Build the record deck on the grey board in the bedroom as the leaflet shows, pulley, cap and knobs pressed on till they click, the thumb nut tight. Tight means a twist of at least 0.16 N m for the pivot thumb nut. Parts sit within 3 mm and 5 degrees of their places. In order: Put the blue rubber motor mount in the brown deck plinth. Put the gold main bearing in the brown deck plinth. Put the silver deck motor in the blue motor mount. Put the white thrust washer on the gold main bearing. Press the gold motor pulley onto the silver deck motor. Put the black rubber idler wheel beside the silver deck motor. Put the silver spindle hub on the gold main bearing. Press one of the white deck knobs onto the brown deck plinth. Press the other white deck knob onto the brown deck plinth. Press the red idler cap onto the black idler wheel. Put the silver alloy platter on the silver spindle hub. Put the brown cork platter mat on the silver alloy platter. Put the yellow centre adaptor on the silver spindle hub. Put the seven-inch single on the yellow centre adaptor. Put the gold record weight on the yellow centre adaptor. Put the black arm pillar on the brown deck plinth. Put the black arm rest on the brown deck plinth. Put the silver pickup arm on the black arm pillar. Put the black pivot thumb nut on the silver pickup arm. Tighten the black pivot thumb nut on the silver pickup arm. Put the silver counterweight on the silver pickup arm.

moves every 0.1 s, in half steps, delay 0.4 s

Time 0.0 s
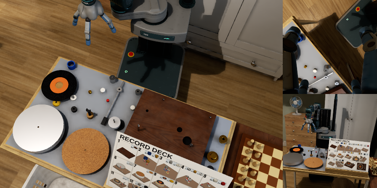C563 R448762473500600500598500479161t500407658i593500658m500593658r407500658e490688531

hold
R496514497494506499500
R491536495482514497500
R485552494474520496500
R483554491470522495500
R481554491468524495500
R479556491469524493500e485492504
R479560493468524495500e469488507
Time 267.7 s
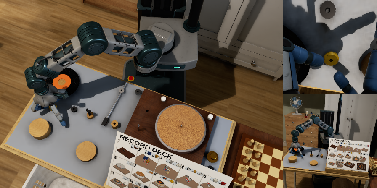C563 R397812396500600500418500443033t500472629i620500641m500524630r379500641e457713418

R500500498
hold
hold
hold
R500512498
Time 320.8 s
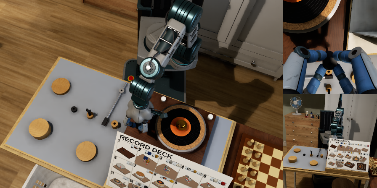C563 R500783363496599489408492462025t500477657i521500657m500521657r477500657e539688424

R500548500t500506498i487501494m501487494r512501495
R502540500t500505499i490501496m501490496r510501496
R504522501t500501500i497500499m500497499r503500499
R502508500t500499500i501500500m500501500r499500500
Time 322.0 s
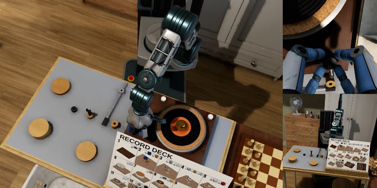C563 R500799363496599489408492462036t500472657i526500658m500527657r472500658e535691418

R499444504
R489420506t500504500
R472414510502502498500t500506498i490500496m500490496r510500496
R445426516505516497500t500499500i498500499m500499499r501500499
R421448524505532495500t500500501i501500500m500501500r499500500
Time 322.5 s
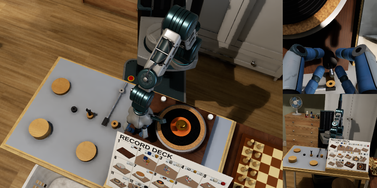C563 R500797363496599489408492462040t500470657i530500658m500530657r470500658e536690419

R406472534505540495500m500504502
R399488541505540495500
R397496541507538497500
R397498539507536497500
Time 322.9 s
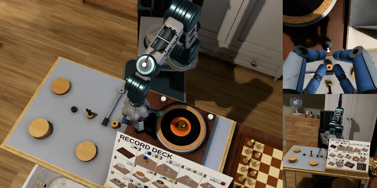C563 R494780365496599490406493466026t500476656i521500656m500522655r478500656e537688425

R399500535505536497500
R402504531505536497500
R409518526505534497500
R419532526505530497500
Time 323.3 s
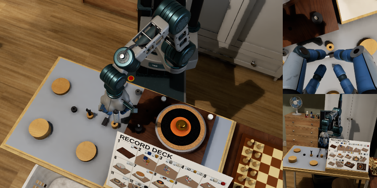C563 R473776373497600495400497494032t500475658i525500657m500525657r475500657e526688422

R440542523502518498500e449522488
R461546518e467520493
R480544513e479516495
R487538508
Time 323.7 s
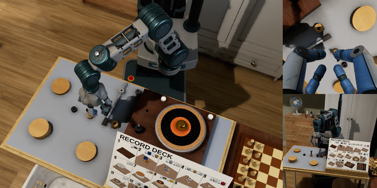C563 R453777380500600499402500520032t500475658i525500657m500526657r475500657e511691418

R493526503
R498514500
hold
hold
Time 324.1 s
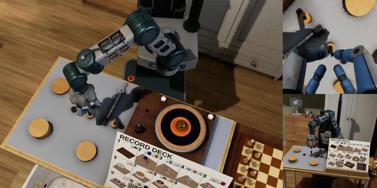C563 R443786384501600500404501528032t500475658i525500657m500526657r475500657e502695416

hold
R500516500500504500500
R502534500500508500500
R502542498500508500500
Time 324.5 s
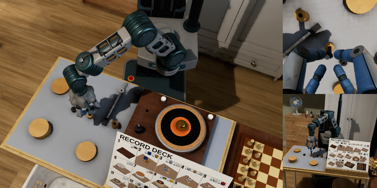C563 R442790384501600500404501528032t500475658i525500657m500526657r475500657e501696416

R502536498
R500520498
R500506500
hold
